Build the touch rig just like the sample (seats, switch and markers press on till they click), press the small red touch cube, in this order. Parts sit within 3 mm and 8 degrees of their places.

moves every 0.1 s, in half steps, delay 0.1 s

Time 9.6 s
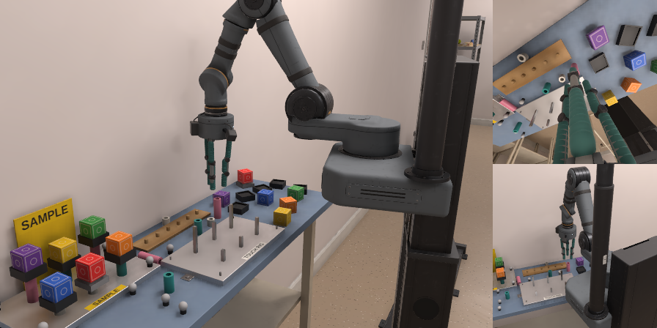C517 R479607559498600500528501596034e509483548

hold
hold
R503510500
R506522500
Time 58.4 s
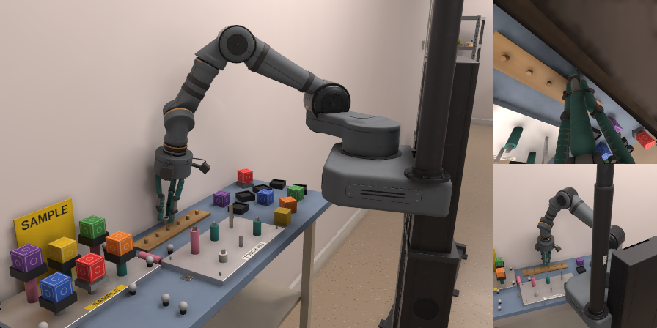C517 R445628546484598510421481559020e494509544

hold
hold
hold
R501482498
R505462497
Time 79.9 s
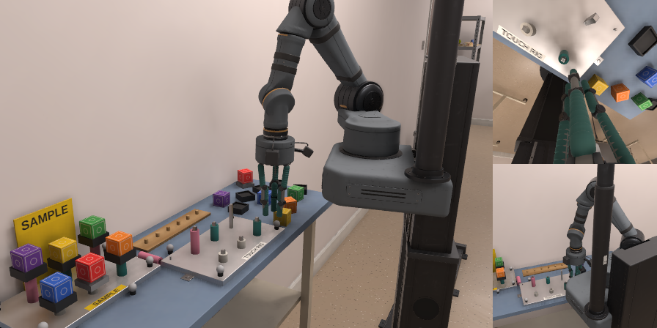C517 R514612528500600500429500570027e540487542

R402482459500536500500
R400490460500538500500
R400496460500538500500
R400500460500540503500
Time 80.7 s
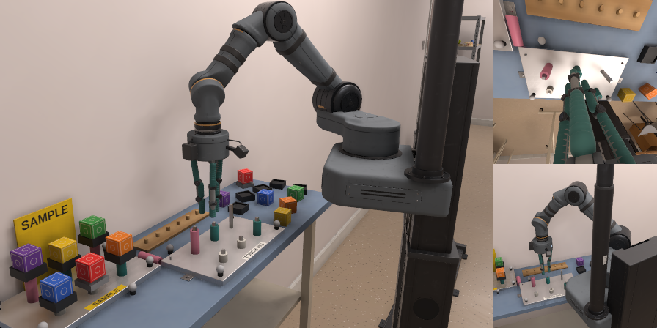C517 R471610510501600500478501598027e512500532

R411530465500532503500
R423546469500526503500
R452552482499518504500
R480546493499510504500
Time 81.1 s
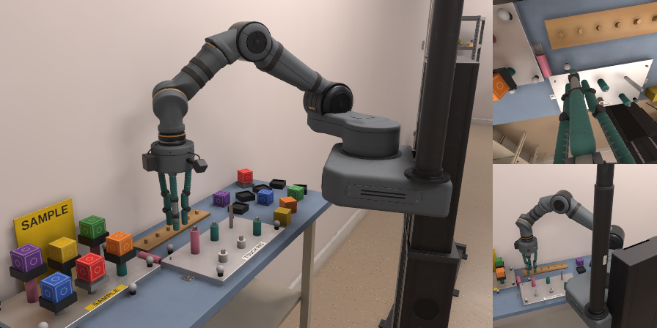C517 R456617504502600500497500600027e499511525

R497526500
R500512500
R500504500
hold
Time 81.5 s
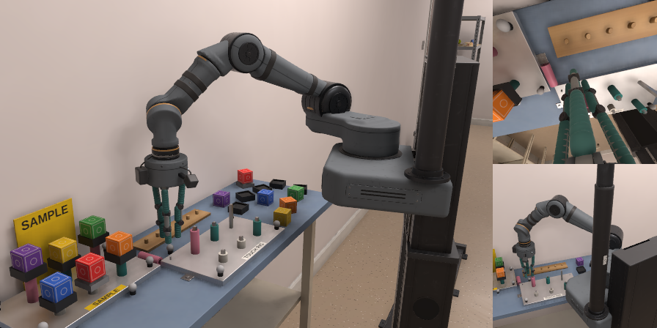C517 R455622503500600500500501600027e498514525

hold
hold
R497510500
R496520502
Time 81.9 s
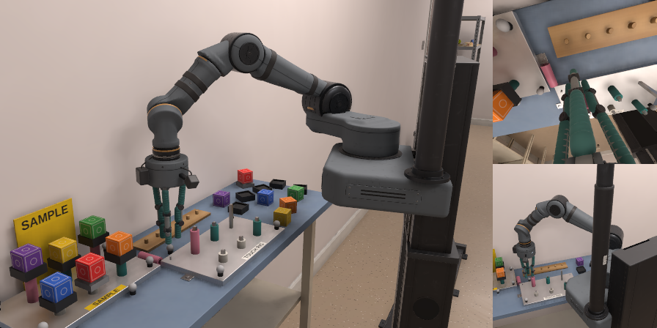C517 R455623503500600499500501600027e498514525

R497530500
R500536500
R500530500
R500518500500500500493
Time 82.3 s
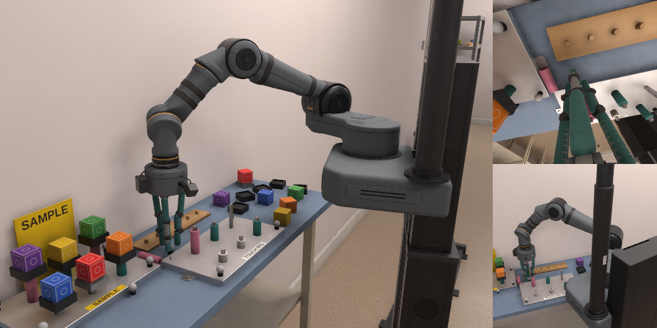C517 R455629503500600500500500600027e496518524

R501508498
hold
R503500500
hold
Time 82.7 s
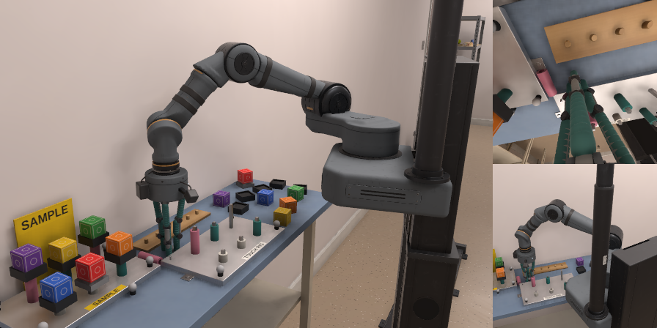C517 R455631503500600500500500600020e495519524

R500500500500500500480
hold
hold
hold
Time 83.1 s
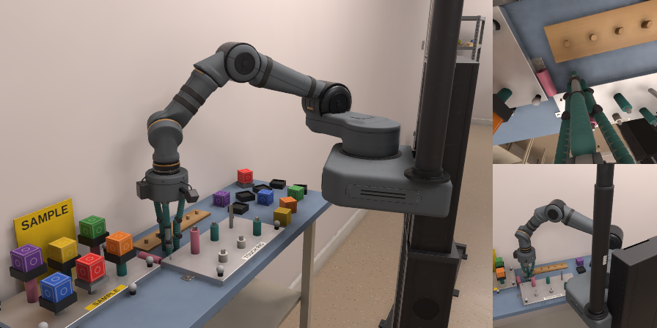C517 R455631503500600500500500600016e495519524

hold
hold
hold
hold
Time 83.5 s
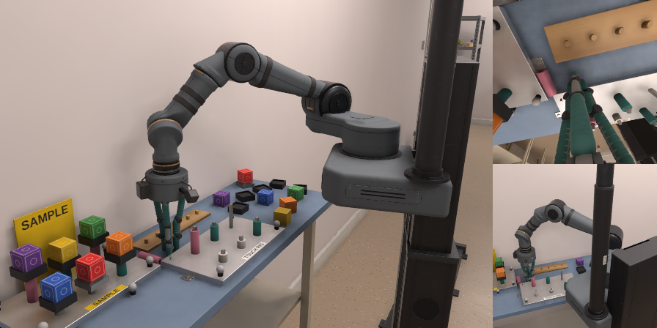C517 R455631503500600500500500600016e495519524

R502482501
R506462505
R520446523
R534440540
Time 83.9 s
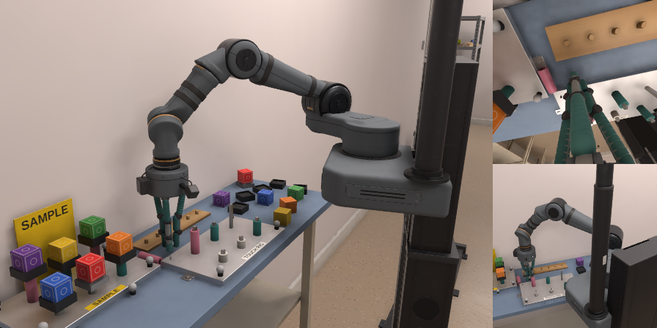C517 R456625504500600499500501600016e499513526

R548448558
R558464570
R563480574
R564490575
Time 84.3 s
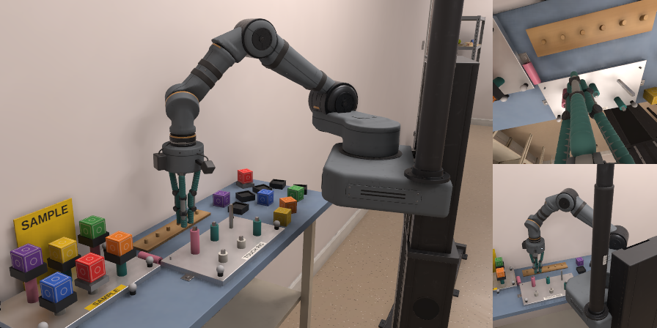C517 R466615518499600499499501600016e510502537

R564496575
R564498575
R564500575
R563502574e548488542
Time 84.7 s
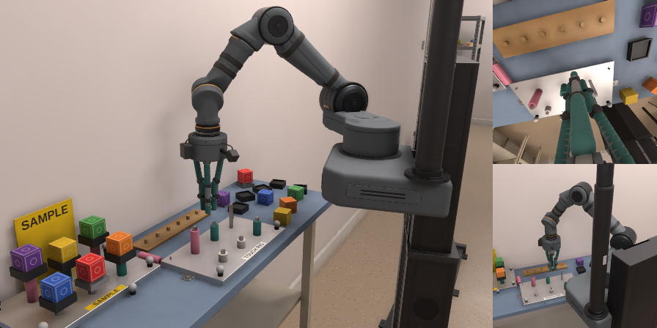C517 R480614534499600499500501600016e521497547

R560512571
R554526563
R531536538
R509536514
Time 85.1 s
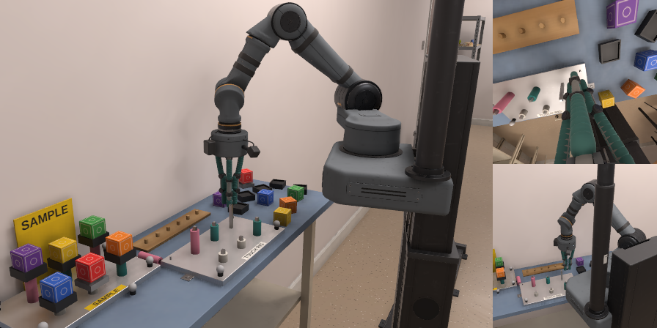C517 R492618549500600499500501600016e526497554

R502524501
R500510500
R500502500
hold
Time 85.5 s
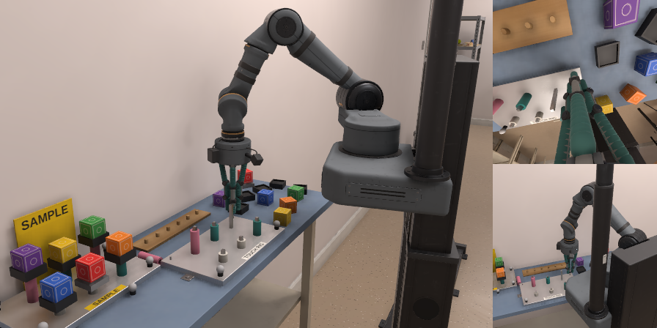C517 R493623549500600500500500600016e524499554

hold
R500506500
R500512500
R500514500
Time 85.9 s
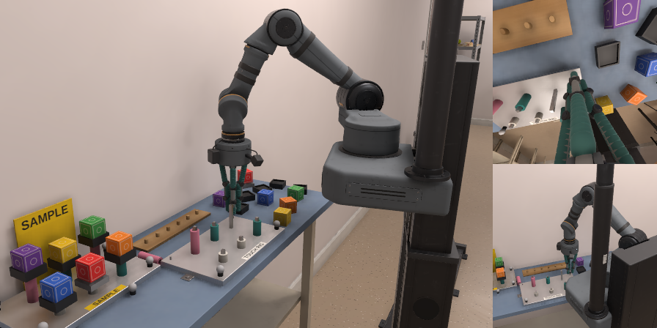C517 R493624549500600500500500600016e524500554

R500514500
R500514500
R500514500
R500514500
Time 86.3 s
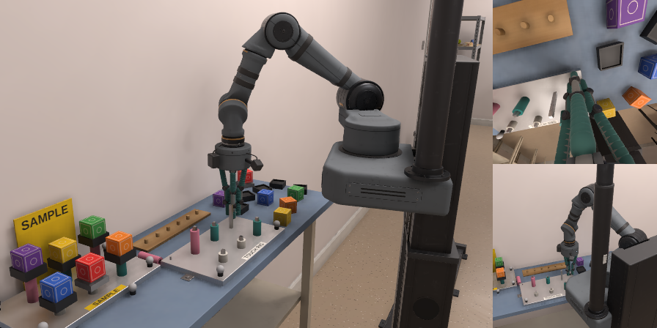C517 R492627549500600500500500600016e522502554

R500516500
hold
hold
R500506500
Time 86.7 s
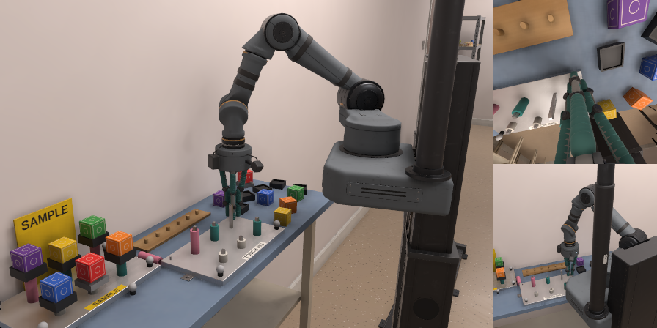C517 R492627549500600500500500600016e522502554

R500498500
R500496500
hold
hold
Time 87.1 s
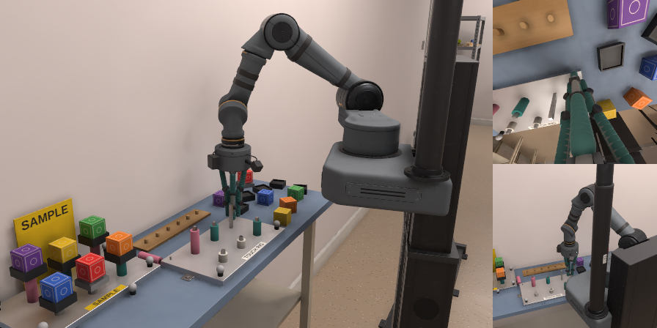C517 R492627549500600500500500600016e522502554

R500498500
R500500500500500500511
hold
hold
hold
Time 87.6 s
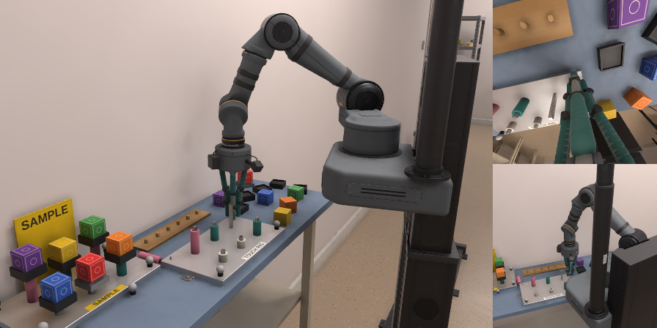C517 R492627549500600500500500600023e522502554

hold
hold
R502482501
R500460500500500500540
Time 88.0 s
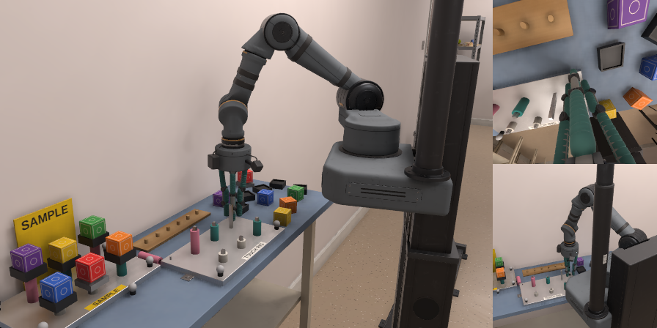C517 R492626550500600500500500600027e523501554

R500434500500500500540
R498418496498500499540
R480424477500494497540
R460442454501488498540e503484479
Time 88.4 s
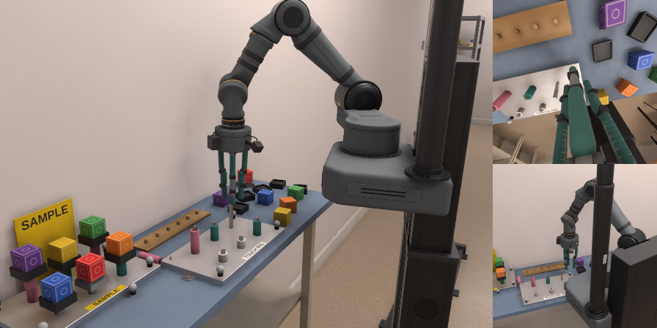C517 R491610548500600499498501600046e529492554

R444470437501484498536
R437490426500482500500
R433498422500480500500
R433500422500478500500
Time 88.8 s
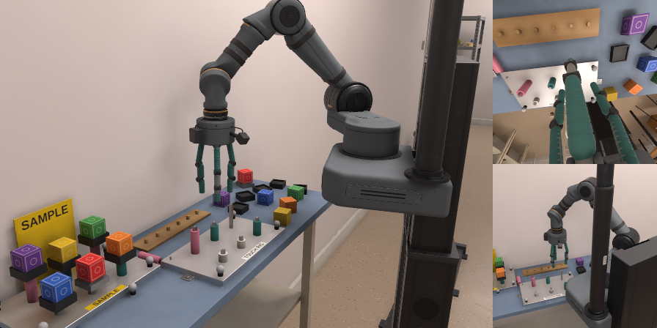C517 R476605530501600499482501598082e521494546

R434500423500478500500
R433502425499478502500
R433504425499476502500
R434506426500476503500
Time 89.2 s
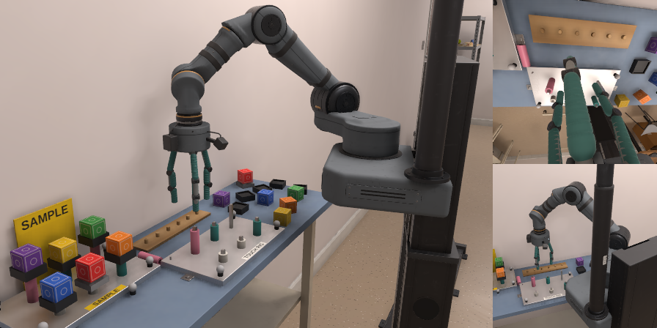C517 R462606514501600499465501594082e509500535

R436514425500478503500
R436524428500480503500
R444542437499482502500
R456556450499486502500
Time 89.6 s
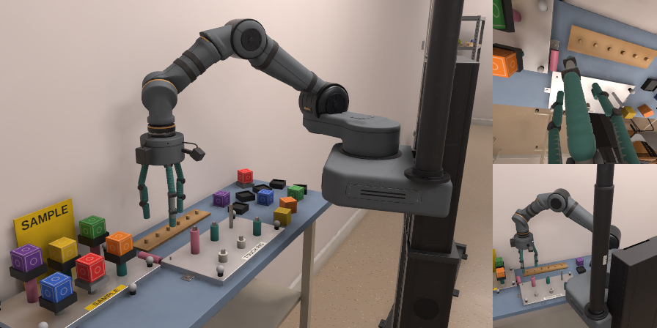C517 R450613499502600499452502588082e496509523

R474554472500490503500e476546476
R491542489e494534492
R500524500497498503500
R500510503
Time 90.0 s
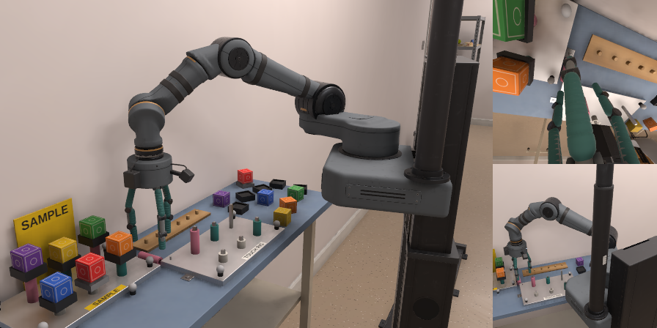C517 R447621496501600499449501586082e492517520

hold
R500502500
hold
hold
R502516501
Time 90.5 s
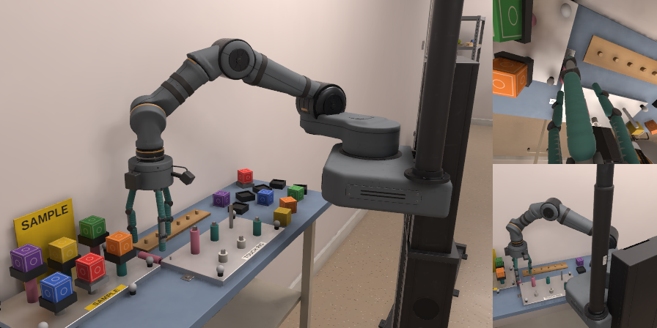C517 R447621496500600499449501586082e492517520

R503530500
R501534498
R500528500
R500516500
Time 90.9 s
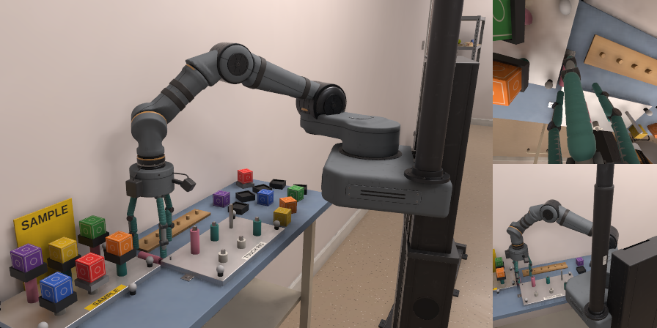C517 R448627496501600499449501586082e491521520

R500504500
hold
R500500500500500500493
hold
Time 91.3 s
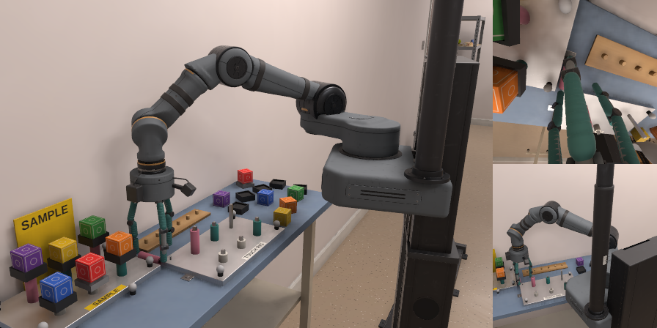C517 R448628496500600499449501586080e491521520

hold
hold
R500500500500500500492
hold
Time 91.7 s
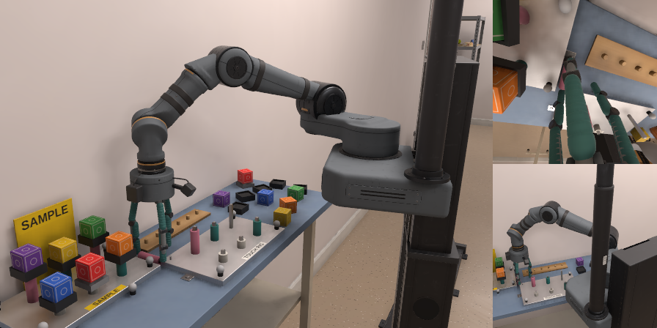C517 R448628496500600499449501586072e491521520

hold
hold
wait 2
R500480500
R503460497501504498500
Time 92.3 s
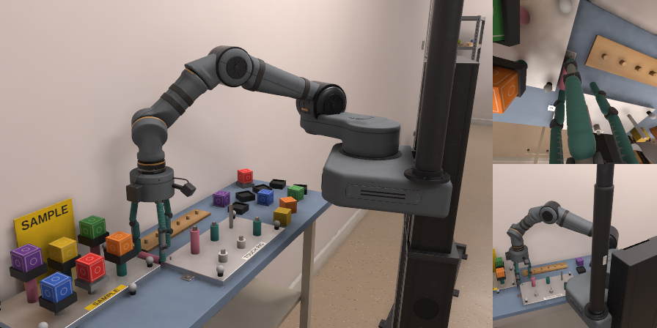C517 R447627496500600499449501586070e491520520

R515446474501514498500
R528444444500522500500
R539458422502530501500
R547480413501534498500
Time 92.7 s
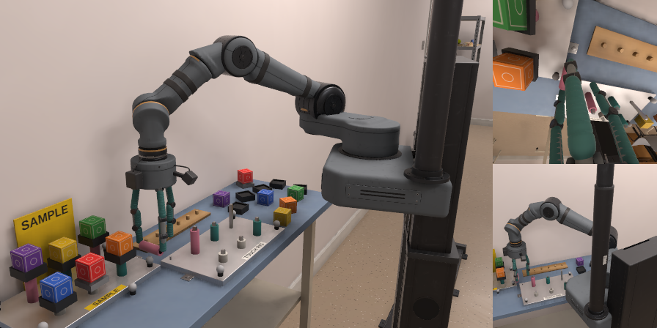C517 R452616488500600499460501592070e496513515

R547496408501536498500
R545504409500536500500
R544518414497532500500
R541530424497528500500
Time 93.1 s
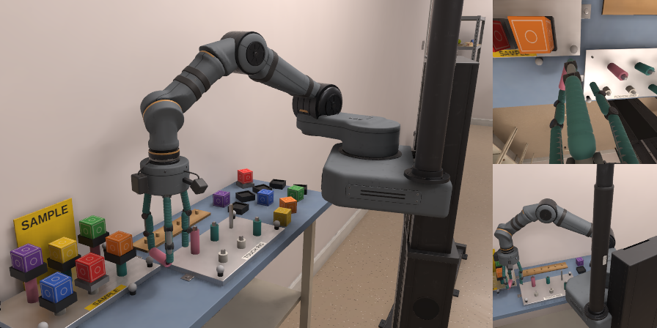C517 R462616469500600500486500599070e501514502

R527538452498520499500
R510540480498510499500
R501526496497504500500
R500510500e503512505
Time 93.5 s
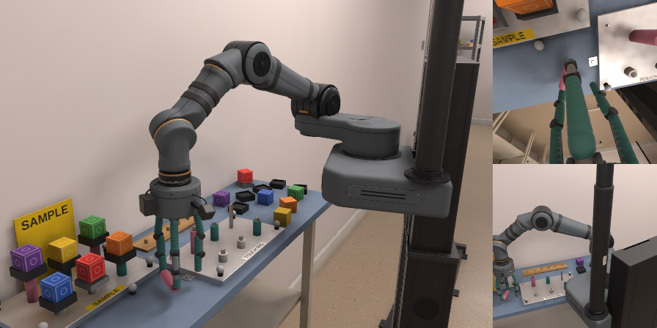C517 R467624460501600500499500600070e501519497

hold
hold
hold
hold
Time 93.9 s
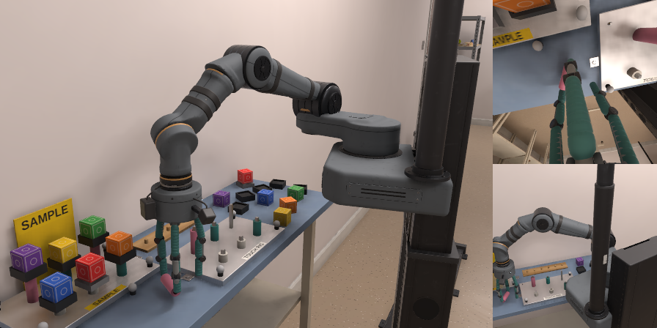C517 R467624460501600499499501600070e501520498

R499506502
R499514502502498501500
R498516499
R500512497
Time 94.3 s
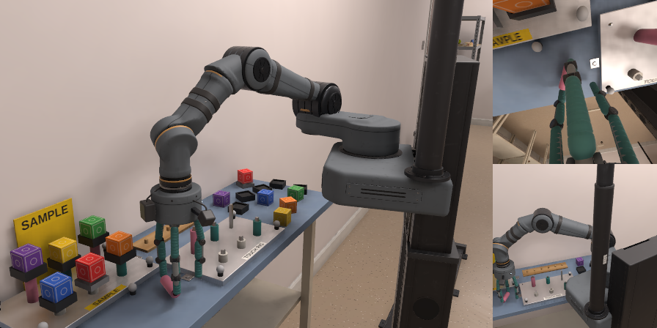C517 R467626460500600500498500600070e501521497

R500508500
hold
R500502500
R500502500
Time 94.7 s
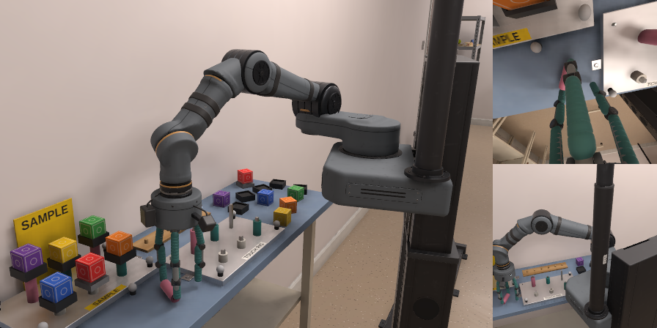C517 R467628460500600500498500600070e501522497

hold
hold
R500500500500500500510
R500500500500500500504
hold
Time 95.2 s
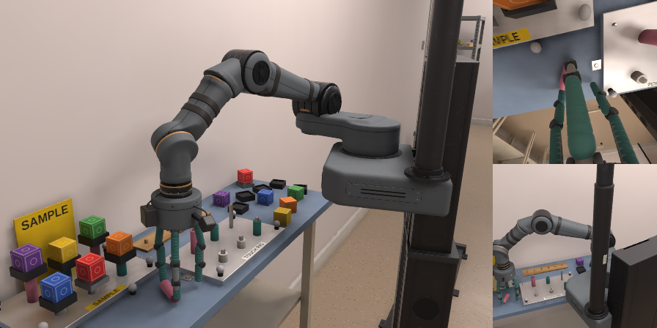C517 R467628460500600499498501600078e501522497

hold
R500500500500500500507
hold
hold
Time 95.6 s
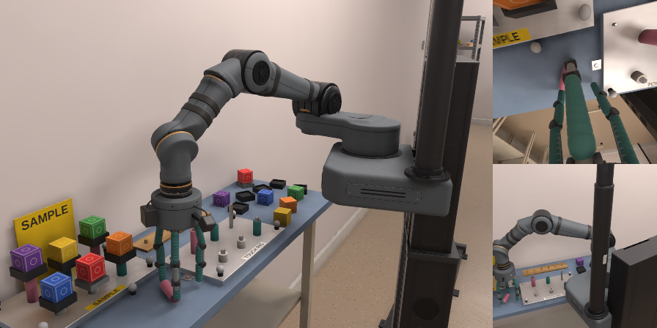C517 R467628460500600499498501600079e501522497

hold
hold
hold
R500486500502502501500
R500472500505506507460
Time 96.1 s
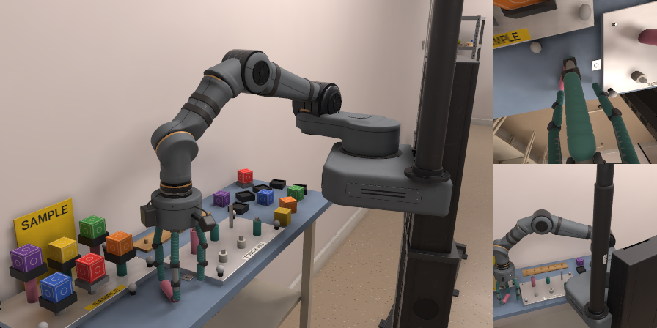C517 R467627460500600500499500600082e501521497

R499470492513516519460
R499476486523526531460
R499484477529530536463
R497488473532532539500
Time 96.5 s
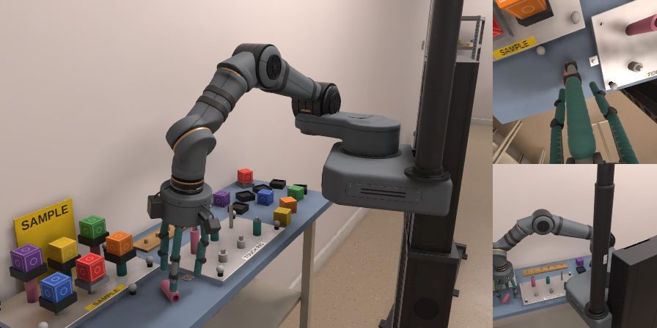C517 R467622458482597515517488598059e508520488

R498492475535532536500
R499496477536532535500
R499498477538532533500
R500500476536528529500
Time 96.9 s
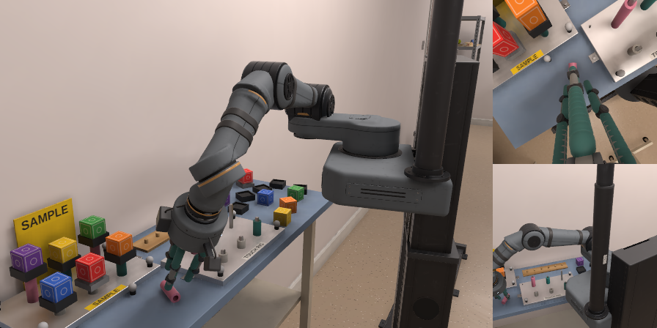C517 R466620452466580549547470583039e512530466

R500508484528520519500
R500514497518512513500
R499510504508506507500
R499504504
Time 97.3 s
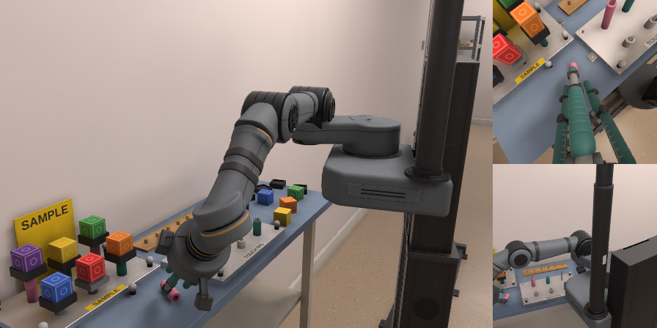C517 R466622451464571560556465575039e512539453

R499502502
hold
hold
hold
R494512510
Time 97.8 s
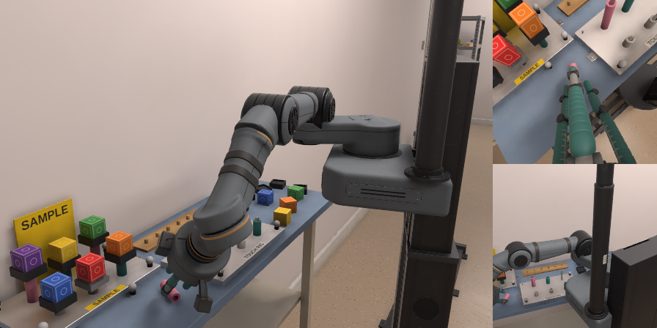C517 R466623451464571560556465575039e512539454

R487526521
R486528525
R488522519
R495512509
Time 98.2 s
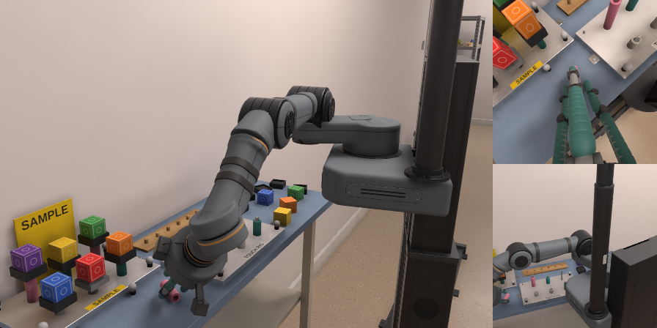C517 R464627455464571560556465575039e510542456

R499504502500500500492
R500502497
R501504498
hold
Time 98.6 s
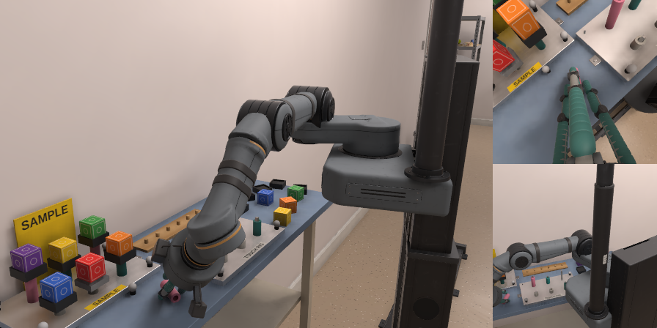C517 R463629456464571560556465575031e510543456

hold
R500500500500500500493
hold
hold
